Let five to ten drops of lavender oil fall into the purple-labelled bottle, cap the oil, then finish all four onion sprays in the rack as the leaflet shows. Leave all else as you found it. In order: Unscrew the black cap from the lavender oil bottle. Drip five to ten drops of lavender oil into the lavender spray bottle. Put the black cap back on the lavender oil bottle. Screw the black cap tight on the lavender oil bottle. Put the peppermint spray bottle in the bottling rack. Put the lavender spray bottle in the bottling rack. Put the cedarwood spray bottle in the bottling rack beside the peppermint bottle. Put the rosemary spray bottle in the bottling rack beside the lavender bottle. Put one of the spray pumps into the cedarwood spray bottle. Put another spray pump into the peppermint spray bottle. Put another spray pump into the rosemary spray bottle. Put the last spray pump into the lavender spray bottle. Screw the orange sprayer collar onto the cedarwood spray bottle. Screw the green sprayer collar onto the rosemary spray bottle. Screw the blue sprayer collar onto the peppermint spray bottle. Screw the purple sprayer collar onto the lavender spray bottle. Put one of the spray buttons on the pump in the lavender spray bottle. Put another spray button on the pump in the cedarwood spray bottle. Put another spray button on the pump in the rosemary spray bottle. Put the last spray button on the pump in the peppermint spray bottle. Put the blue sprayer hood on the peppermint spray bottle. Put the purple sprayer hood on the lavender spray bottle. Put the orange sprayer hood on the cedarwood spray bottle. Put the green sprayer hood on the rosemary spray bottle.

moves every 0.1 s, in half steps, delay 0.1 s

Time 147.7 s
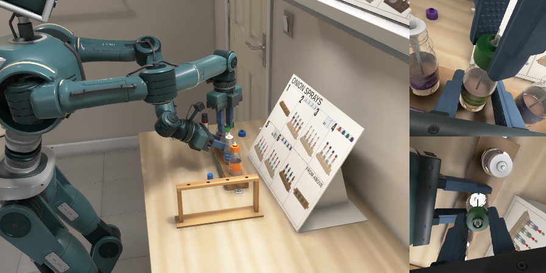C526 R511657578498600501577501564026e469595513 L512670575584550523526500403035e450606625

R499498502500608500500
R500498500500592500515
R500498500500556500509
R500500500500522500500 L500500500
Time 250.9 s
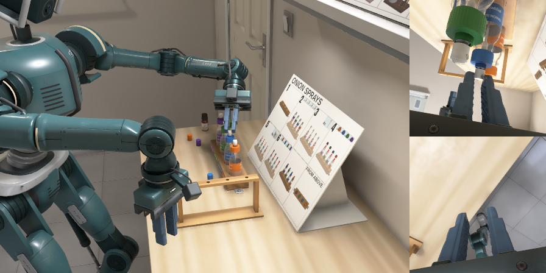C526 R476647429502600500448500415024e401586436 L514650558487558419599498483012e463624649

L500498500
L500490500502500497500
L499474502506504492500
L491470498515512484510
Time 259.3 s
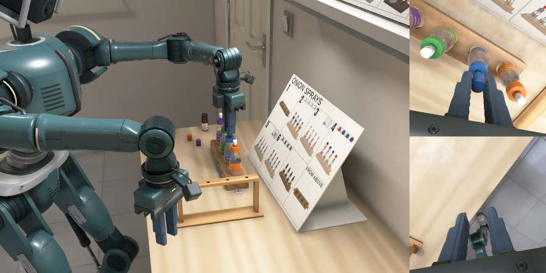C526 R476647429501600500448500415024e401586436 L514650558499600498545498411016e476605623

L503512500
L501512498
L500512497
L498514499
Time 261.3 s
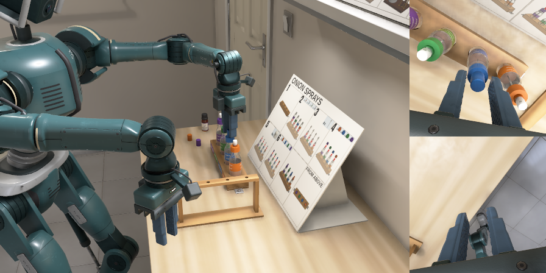C526 R476647429501600500448500415024e401586436 L514651558499600498545498411029e476605623

L479452539500506500500
L466468565500510500500
L457492586500512500500
L452512595500514500500
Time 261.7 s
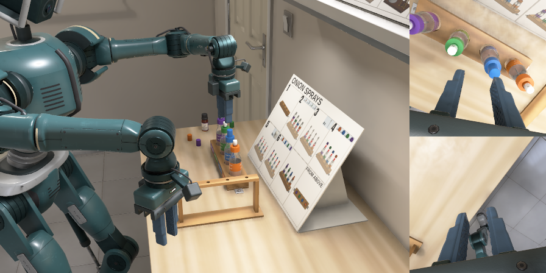C526 R476647429501600500448500415024e401586436 L510642565500600498541498409034e474602631

L451524594499514502500
L452538589500514503500
L454550586502514501500
L457560583502514501500
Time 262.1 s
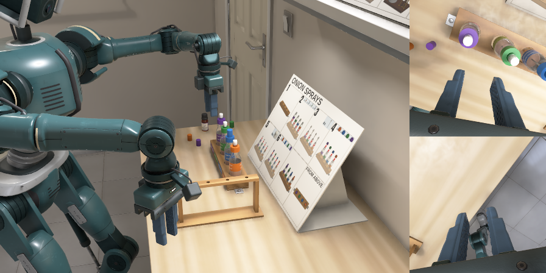C526 R476647429501600500448500415024e401586436 L500646584500600497532497405034e466605652

L460568578502512501500
L466574568502510501500
L473574556499510502500
L484564536
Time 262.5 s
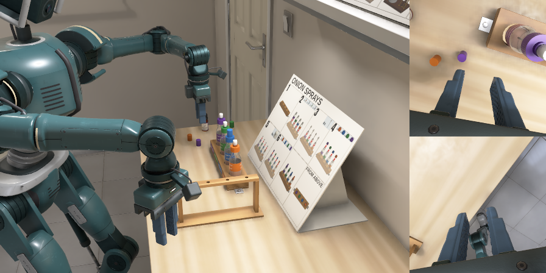C526 R476647429501600500448500415024e401586436 L491660600499600498523498403034e454608666

L495548516500502500500
L499526502
hold
L500500500
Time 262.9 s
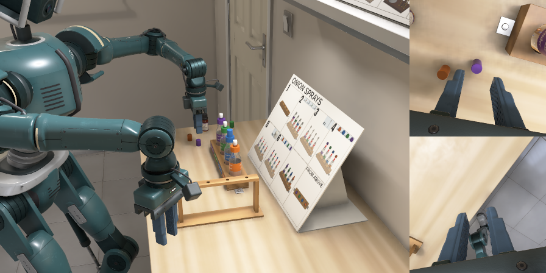C526 R476647429501600500448500415024e401586436 L489670605499600498520498402034e450610670

hold
hold
hold
hold
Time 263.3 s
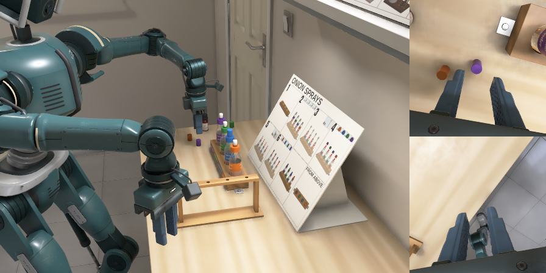C526 R476647429501600500448500415024e401586436 L489670605499600498520498402034e450610670

hold
L502514501
L502528501
L499542502
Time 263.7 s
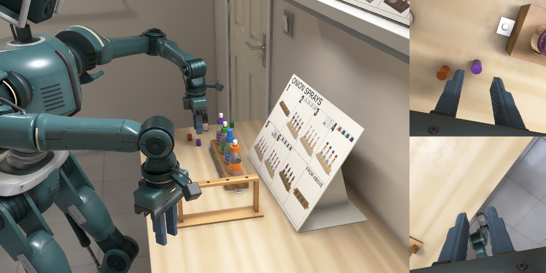C526 R476647429502600500448500415024e401586436 L489671605499600498520498402034e450610670

L499544502
L497540500
L500532500
L500520500
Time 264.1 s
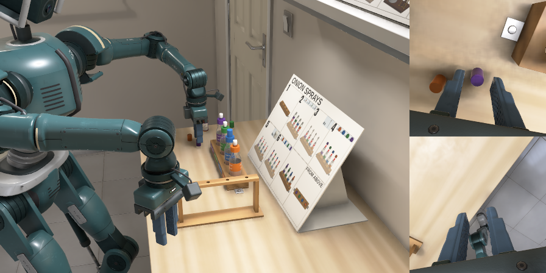C526 R476647429501600500448500415024e401586436 L489679605499600498520498402034e450613669

L500510500
hold
hold
L500500500500500500466
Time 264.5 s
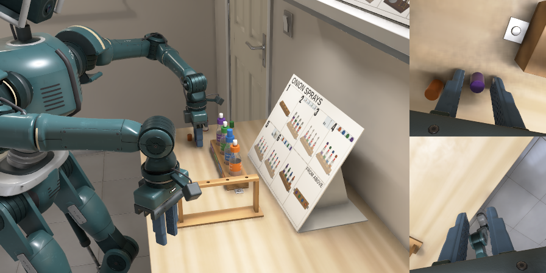C526 R476647429501600500448500415024e401586436 L489682605499600498520498402034e450614669

hold
hold
hold
hold
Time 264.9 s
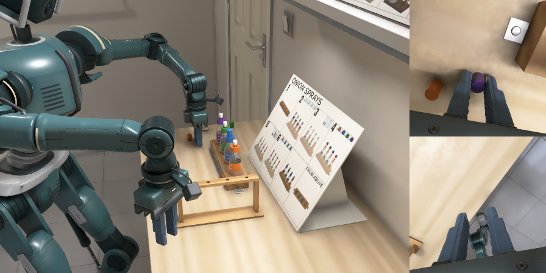C526 R476647429501600500448500415024e401586436 L489682605499600498520498402017e450614669

hold
hold
hold
hold
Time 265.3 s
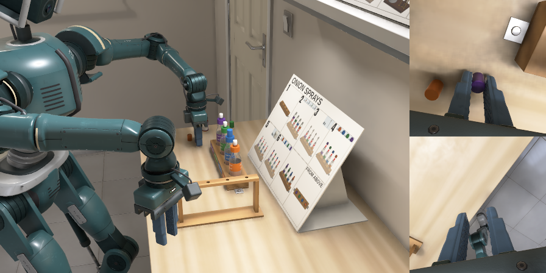C526 R476647429501600500448500415024e401586436 L489682605499600498520498402016e450614669

hold
hold
hold
hold
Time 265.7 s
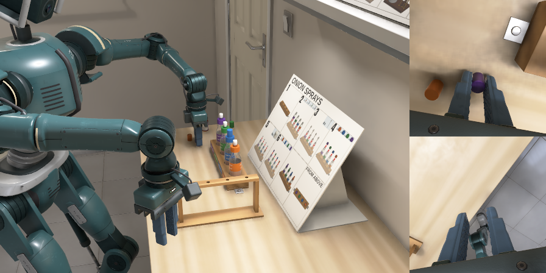C526 R476647429501600500448500415024e401586436 L489682605499600498520498402016e450614669

hold
hold
hold
L502482501
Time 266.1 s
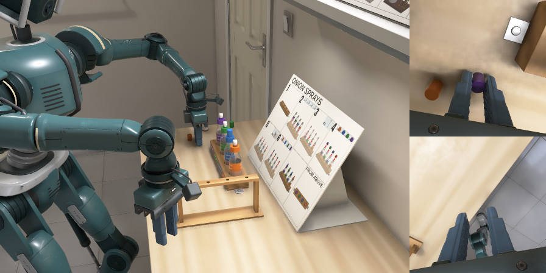C526 R476647429501600500448500415024e401586436 L489682605499600498520498402016e450614669

L502460501
L502434501
L500416500e500472503
L508402493e508470496
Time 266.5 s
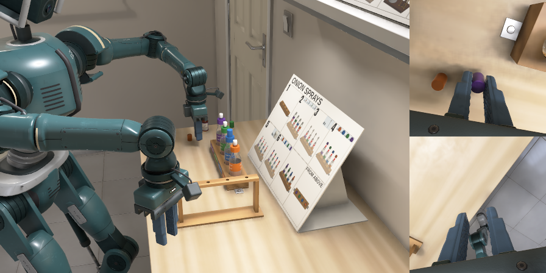C526 R476647429501600500448500415024e401586436 L489675605499600498520498402016e449612670

L517398485e518474487
L533406475e532478472
L549416465
L558430457
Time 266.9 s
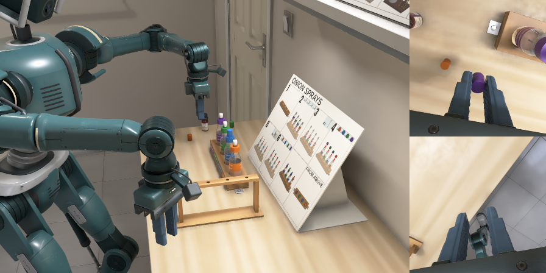C526 R476647429501600499448500415024e401586436 L493654603499600498520498402016e453606668

L561442452
L555462457
L546484465
L529512477
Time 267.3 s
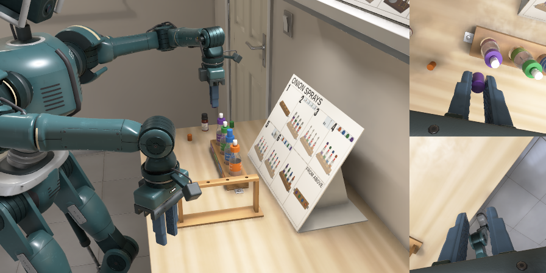C526 R476647429501600499448500415024e401586436 L505642594498600498520498402016e463603656

L514528488
L504524498
hold
hold
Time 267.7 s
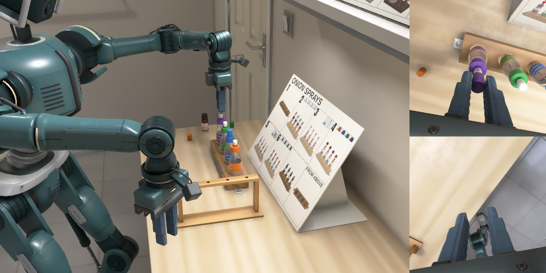C526 R476647429501600499448500415024e401586436 L509646591499600498520498402016e465604652

hold
hold
hold
hold
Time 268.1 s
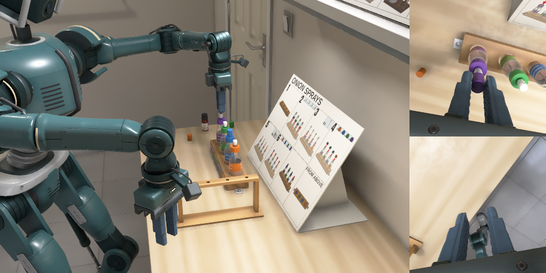C526 R476647429501600500448500415024e401586436 L509646591499600498520498402016e465604652

hold
L500504500
L500506500
L500510500
